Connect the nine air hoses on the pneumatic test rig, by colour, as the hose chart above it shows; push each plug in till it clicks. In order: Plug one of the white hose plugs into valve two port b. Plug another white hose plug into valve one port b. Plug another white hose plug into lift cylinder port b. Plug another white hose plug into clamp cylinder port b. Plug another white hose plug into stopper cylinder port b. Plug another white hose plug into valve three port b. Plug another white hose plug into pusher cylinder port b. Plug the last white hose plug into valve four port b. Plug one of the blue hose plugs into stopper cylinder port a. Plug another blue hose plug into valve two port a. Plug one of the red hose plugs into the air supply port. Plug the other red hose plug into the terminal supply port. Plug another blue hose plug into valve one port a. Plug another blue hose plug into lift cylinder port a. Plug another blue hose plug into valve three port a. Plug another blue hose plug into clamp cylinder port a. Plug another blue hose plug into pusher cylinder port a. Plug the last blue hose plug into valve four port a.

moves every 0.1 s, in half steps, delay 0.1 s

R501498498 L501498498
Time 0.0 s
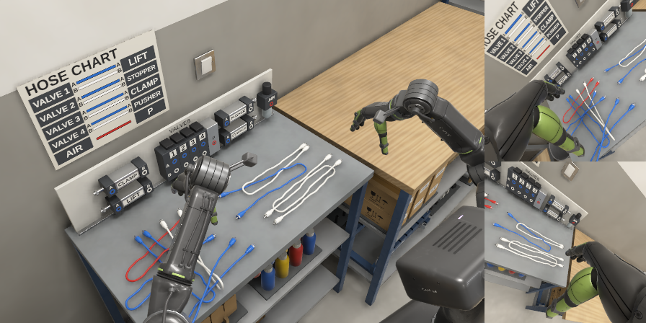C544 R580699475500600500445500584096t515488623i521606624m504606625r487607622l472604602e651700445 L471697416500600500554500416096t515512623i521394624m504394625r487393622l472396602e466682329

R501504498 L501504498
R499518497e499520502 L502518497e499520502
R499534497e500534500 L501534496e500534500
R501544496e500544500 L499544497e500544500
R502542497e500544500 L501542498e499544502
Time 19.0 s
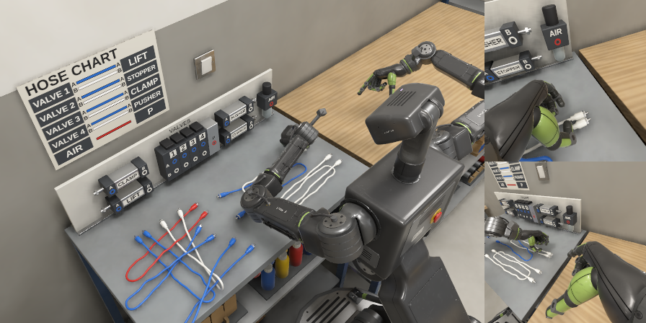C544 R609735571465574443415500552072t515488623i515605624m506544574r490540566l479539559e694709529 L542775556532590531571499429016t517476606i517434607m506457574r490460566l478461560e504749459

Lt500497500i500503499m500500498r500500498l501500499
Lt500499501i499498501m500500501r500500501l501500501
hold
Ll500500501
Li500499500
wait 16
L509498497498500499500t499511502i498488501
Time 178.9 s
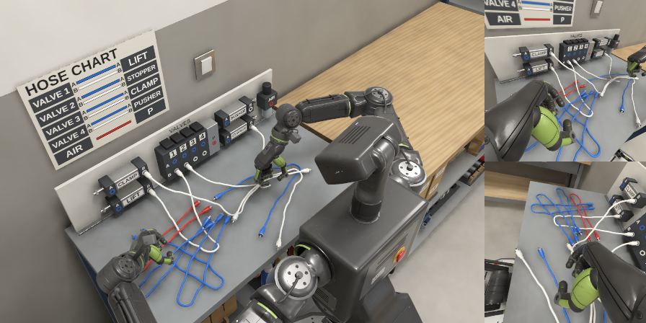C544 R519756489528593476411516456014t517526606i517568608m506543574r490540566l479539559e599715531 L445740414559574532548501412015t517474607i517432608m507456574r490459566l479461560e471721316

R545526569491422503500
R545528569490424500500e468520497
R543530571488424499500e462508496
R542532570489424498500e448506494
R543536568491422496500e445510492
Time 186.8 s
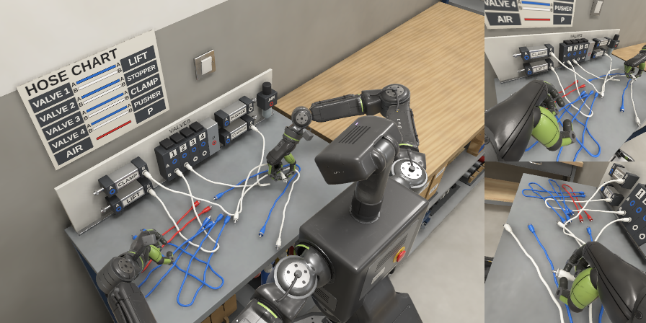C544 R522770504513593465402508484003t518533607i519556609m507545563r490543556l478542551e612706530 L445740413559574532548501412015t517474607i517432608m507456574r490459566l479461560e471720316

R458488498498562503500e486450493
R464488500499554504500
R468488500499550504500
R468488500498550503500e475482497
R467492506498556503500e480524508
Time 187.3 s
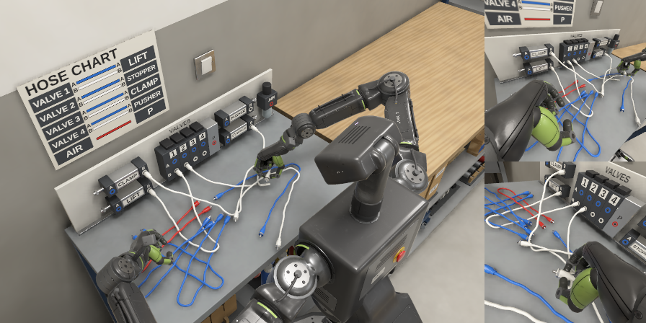C544 R509767503490592463407505537003t518533607i519556609m507545563r490543556l478542551e607695528 L445740413559574532548501412015t517474607i517432608m507456574r490459566l479461560e471720316

R467492516499562504500e479548512
R466490521499566504500e468556512
R460490526501578506500e441550508
R456490533500592507500e407528497
R455488537500602507500e385510487
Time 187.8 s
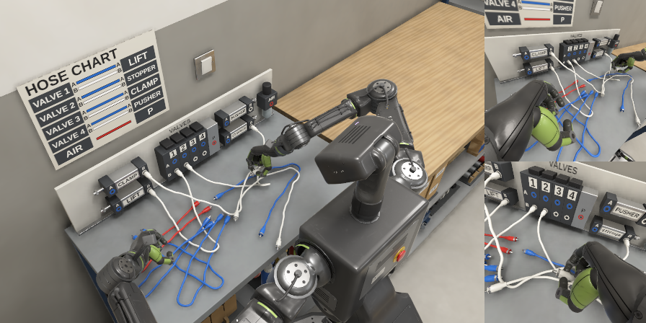C544 R498765508466591476448503585003t518533607i519556609m507545563r490543556l478542551e593707530 L445740413559574532548501412015t517474607i517432608m507456574r490459566l479461560e471720316

R458488537500600507500e379500475
R458488529491596506500e388502469
R458488519477586509500e408510468
R445488506460572516500e427520472
R429490495446558526500e444530476
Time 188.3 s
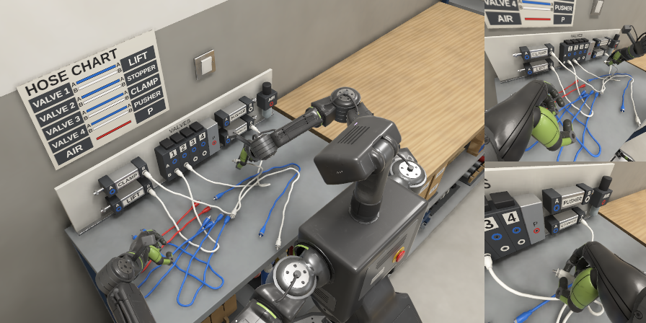C544 R484762517451587502531515594003t518533607i519556609m507545563r490543556l478542551e567709522 L445740413559574532548501412015t517474607i517432608m507456574r490459566l479461560e471720316

R416498496441548533500e454536478
R411512502443542536500e460546480
R419528512456534533500e466548479
R432544519467524526500t501517490i504480487e469548479
R448542523482514519500e470536480
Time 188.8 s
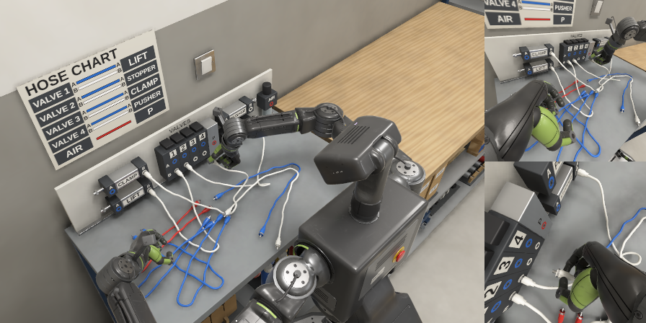C544 R460765517427567488551566555003t518533607i519556609m507545563r490543556l478542551e556721516 L445740413559574532548501412015t517474607i517432608m507456574r490459566l479461560e471720316

R466534525493506510500e476524481
R479518520e481512485
R491510513e490506490
hold
hold
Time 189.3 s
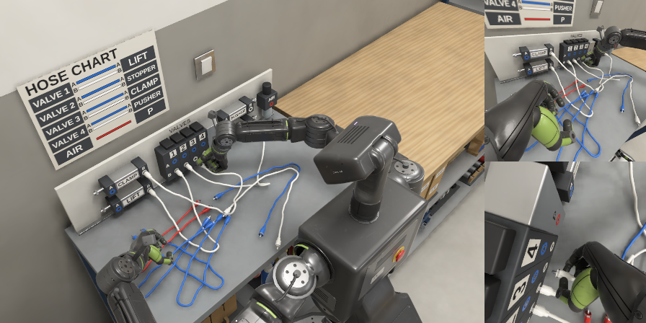C544 R452772522422562488550572548003t518533607i519556609m507545563r490543556l478542551e553725513 L445740413559574532548501412015t517474607i517432608m507456574r490459566l479461560e471720316

hold
hold
hold
hold
hold
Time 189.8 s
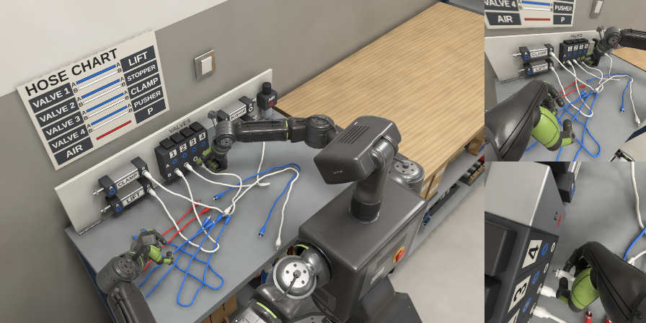C544 R452772522422562488549572549003t518533607i519556609m507545563r490543556l478542551e553725513 L445740413559574532548501412015t517474607i517432608m507456574r490459566l479461560e471720316

hold
hold
hold
hold
R499500504497498498500
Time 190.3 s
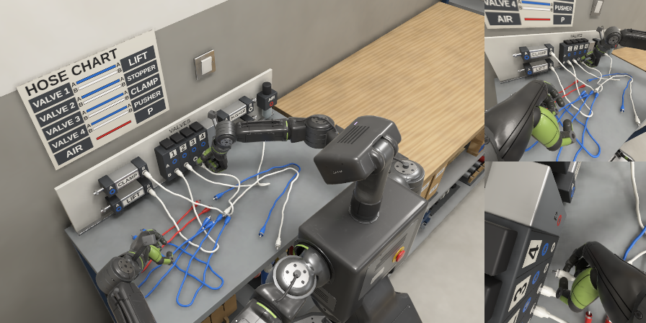C544 R452772522422562488549572549003t518533607i519556609m507545563r490543556l478542551e553725513 L445740413559574532548501412015t517474607i517432608m507456574r490459566l479461560e471720316

R497504508493496495500
R495504507492496494500
R497502505495496494500
R497500505
R495498507498500499500
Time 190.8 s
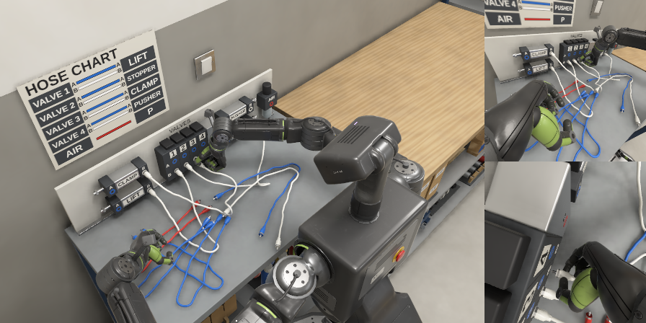C544 R451773523426565482551572547003t518533607i519556609m507545563r490543556l478542551e549724510 L445740413559574532548501412015t517474607i517432608m507456574r490459566l479461560e471720316

R498496506
R502494504
R502492504
R502490504
R502490504
